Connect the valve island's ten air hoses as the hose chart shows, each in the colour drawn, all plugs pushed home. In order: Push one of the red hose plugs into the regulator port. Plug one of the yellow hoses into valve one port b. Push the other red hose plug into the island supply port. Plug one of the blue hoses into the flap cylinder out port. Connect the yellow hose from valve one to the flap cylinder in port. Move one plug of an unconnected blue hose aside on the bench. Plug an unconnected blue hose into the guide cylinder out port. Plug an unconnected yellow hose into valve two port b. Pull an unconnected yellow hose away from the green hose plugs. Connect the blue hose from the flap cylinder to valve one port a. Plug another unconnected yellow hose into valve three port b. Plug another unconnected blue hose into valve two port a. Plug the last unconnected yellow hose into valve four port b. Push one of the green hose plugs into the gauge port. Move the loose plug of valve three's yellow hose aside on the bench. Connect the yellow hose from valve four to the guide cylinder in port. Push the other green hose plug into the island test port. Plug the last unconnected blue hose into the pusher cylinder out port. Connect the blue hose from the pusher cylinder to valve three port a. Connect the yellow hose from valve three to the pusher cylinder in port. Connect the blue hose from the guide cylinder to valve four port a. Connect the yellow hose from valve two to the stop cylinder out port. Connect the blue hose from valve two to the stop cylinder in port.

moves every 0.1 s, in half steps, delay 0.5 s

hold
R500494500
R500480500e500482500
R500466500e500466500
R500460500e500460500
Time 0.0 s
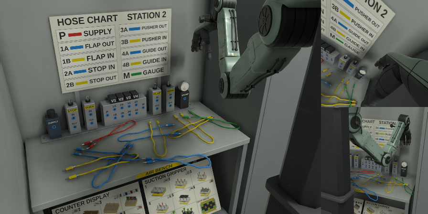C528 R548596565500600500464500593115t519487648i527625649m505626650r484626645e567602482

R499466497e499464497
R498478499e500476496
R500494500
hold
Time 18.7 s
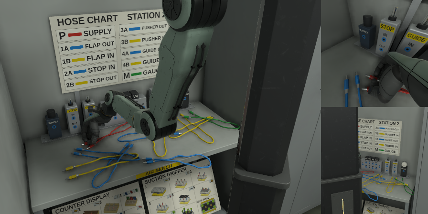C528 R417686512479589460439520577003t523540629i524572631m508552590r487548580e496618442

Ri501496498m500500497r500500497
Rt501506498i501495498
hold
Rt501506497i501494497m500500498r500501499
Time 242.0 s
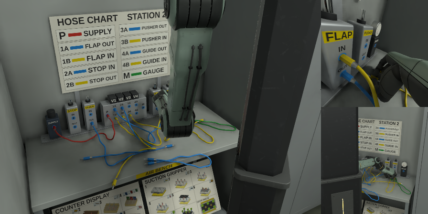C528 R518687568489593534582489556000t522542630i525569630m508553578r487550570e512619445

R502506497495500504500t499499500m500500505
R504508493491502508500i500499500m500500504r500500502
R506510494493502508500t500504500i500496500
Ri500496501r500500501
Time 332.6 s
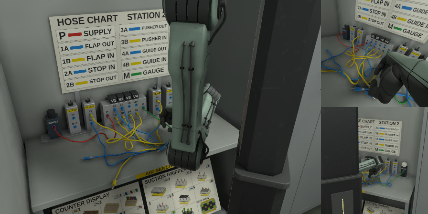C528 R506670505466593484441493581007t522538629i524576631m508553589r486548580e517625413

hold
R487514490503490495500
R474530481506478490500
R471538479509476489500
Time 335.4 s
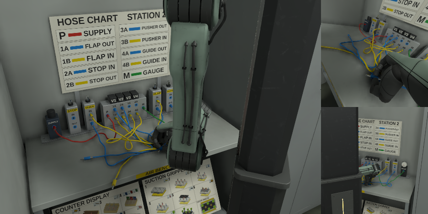C528 R501686499479596482423495564000t520544627i525567630m508553580r486549572e516625411

R502496501t503521491i504479490m500500499r500501498
R502496501t504528484i506473483m500500496r500500496
R500498500
Rm500500496r500500497
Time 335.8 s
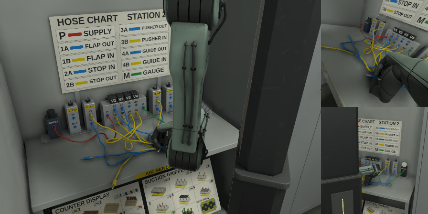C528 R501686499478596482423494564001t522541627i524571630m508553585r486548578e516625412

Rm500500496r500500497
Rt504526483i506474481r500501497
R500494500m500500496r500501497
R500486500
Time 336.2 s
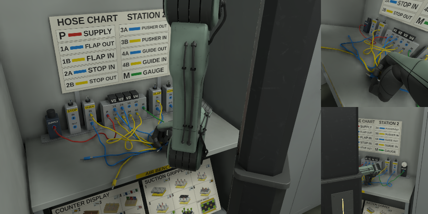C528 R501685499478596482423494564000t523544628i524568631m508553583r487548575e516625412

R498468503500504500500m500501497r500501497
R493444508498510499500
R488422514497518498500
R483406522498528496500r500502499
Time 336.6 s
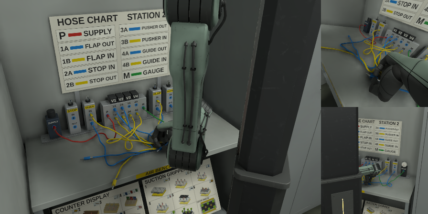C528 R501685499478596482423494564000t523544629i524568631m508553579r486549571e516625412

R478410531498538496500
R473430535495546497500
R471456539494552499500
R471480539494556499500
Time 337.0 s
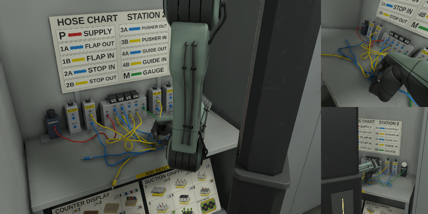C528 R499673501478596483428496569000t523544629i524568631m508554576r486550568e516625410

R472496537495556497500
R473500535495554497500
R473500535496552500500
R473502535496552500500
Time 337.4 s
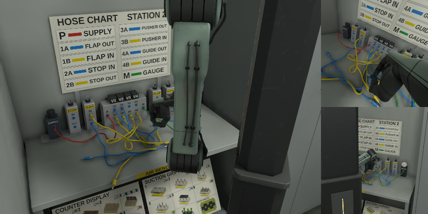C528 R494657509475596487456500590000t523544629i524568631m508554576r486552568e516625408

R473502535493554500500
R472500537495556501500
R471500539495556501500
R471500539495558501500
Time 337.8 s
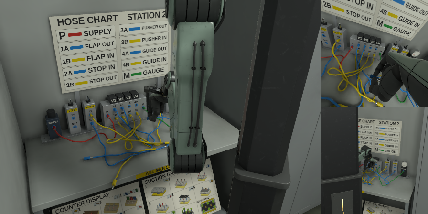C528 R488657516473596492491505599000t523544629i524568631m508554576r486552568e516625408

R470502540494560503500
R467502541493562505500
R465508545493562505500
R463518548494560506500
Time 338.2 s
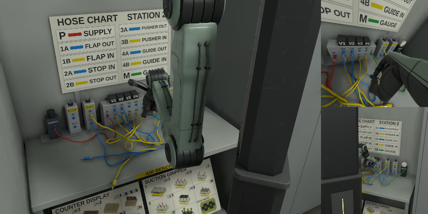C528 R481657526470595500537511592000t523544629i524568631m508554576r486552568e514625416

R462526550497548505500
R468530548498534503500
R475524539499520502500
R485514526
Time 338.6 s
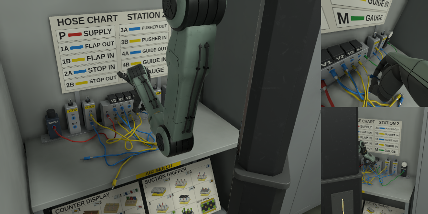C528 R474658535469595510574517565000t523544629i525568631m508554576r486552568e507622431

R494506515
R499502506500500500500
hold
hold
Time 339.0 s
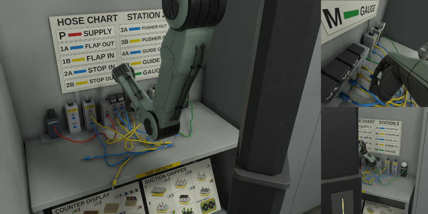C528 R467664546470594516588521542000t523544629i525568631m508554576r486552568e498618444

hold
hold
hold
hold
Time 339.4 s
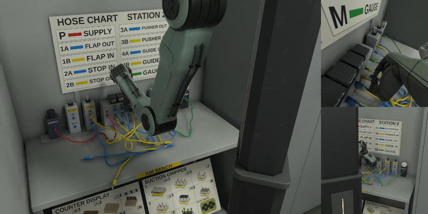C528 R466665548470594517589521541000t523544629i525568631m508554576r486552568e497617446

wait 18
R496498507
R494496515502500501500
R494496515
R495498513
R492498514
R492500514
R493500512
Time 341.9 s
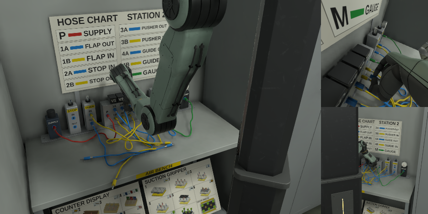C528 R465665550470594517589521542000t523544629i525568631m508554576r486552568e497616448

R492498514
R488496516
R487496518
R485496519
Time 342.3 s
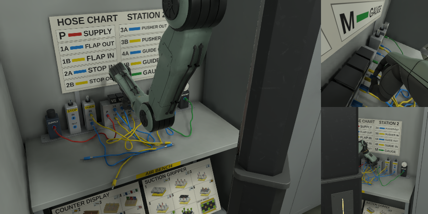C528 R464665553470594517589521542000t523544629i524568631m508554576r486552568e495615450

R484494521502498501500
R480494523
R479494525
R482492520
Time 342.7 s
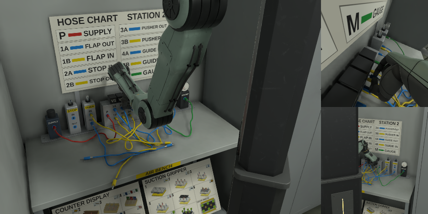C528 R463665555470594517589521541000t522544629i524568631m508554576r486552568e494613453

hold
hold
R493496508500498500500
R502498497500500500500t505520488i505479486
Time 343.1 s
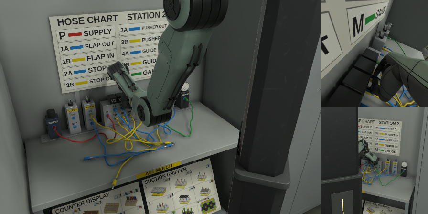C528 R462665556470594517589521541000t520545628i524569632m508554576r486552568e493612455

R503498495t501507496i501492496
Rt499500500i500501500
Rt499499500
Ri500501500
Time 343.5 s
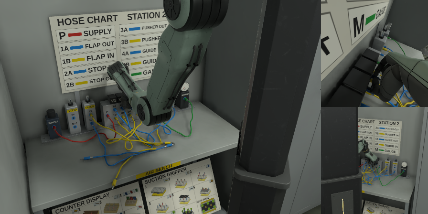C528 R462665556470594517589521541000t520545628i524569632m508554576r486552568e493612454

Rt500498500i500501500
R498502499t500496500i500503500
Rt501495500i500505499m500499504r500498503
Ri499504499m500499508r500497507
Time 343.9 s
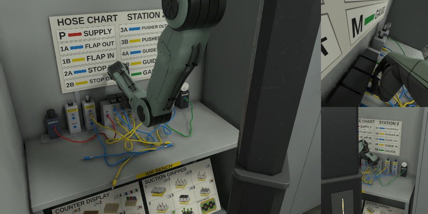C528 R462664556470594517589521541000t520544629i524570632m508554576r486552568e493613454

Rt502499500i500501499m500498509r500497508
R500498500m500500507r500499507
R501492498m500500505r500500505
R503484495i500499500m500501504r500500503
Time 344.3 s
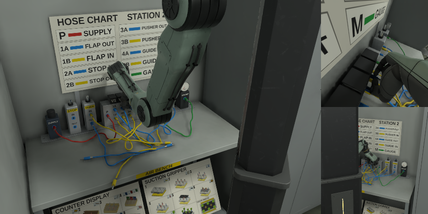C528 R462665556470594517589521541004t520540629i524573632m508553577r486551568e493613453

R513474485498492499500
R526468471499482497500r500500501
R545474454499468497500
R557482440500454496500
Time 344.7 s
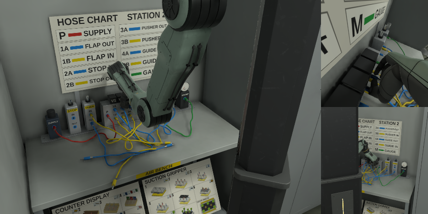C528 R462664555470594517589521541005t522539629i524575631m508552587r486549578e494613453

R565490434500446496500
R567498435500444496500
R566500437503444495500
R564500440503444495500
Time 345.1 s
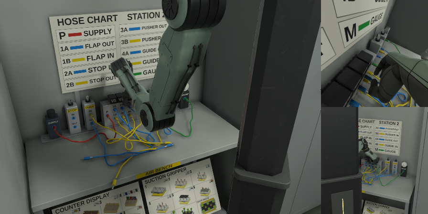C528 R468658549470595512583520553005t522539629i524574631m508553589r486549579e499617446

R562502441502446497500
R558502443502450497500
R557502445502452497500
R556512447502454497500
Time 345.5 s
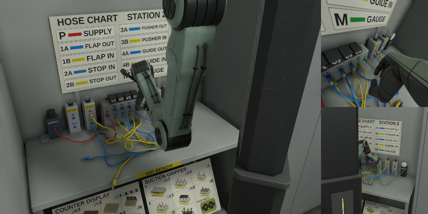C528 R483657534471596501555516582005t522539629i524574631m508553589r486549580e511623428

R552528449502456497500
R544546456504462498500
R533558466503472499500
R524556474501482498500
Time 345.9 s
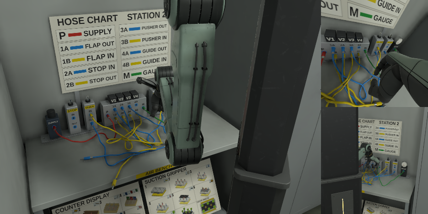C528 R496657521475597492519513597005t522539629i524574631m508553589r486549580e516625414

R515542486499490497500
R508526493
R504510498500498500500
hold
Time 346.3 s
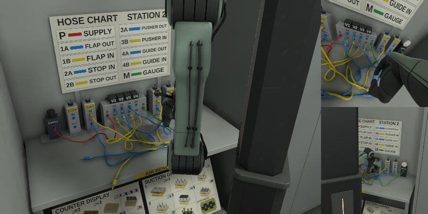C528 R506666511479597488491510599005t522539629i524574631m508553589r486549580e515625405

hold
R493512500497500498500t500501500i500498500
R487526499493500496500t500502499i500497499
R481538501490498494500t500501500i500499500
